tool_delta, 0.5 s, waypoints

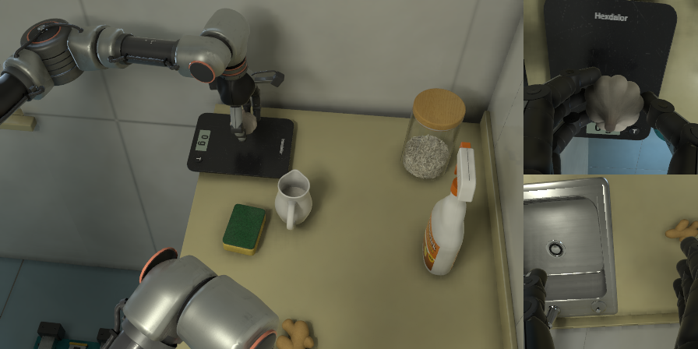R -44 810 259, 0 100 0, 12 0 99, 126, tips 0 -75 145, 23 74 147, 0 74 147, -23 74 147. L -61 1006 915, 11 99 -1, -12 0 -99, 50, tips 0 38 145, 23 -18 146, 0 -30 147, -23 -20 146. Base. Camera 1101, -2 79 61, 100 2 0

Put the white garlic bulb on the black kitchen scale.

R500500500 L491494532500500500485t500487498i500506498m500508498r500505499 B500500500
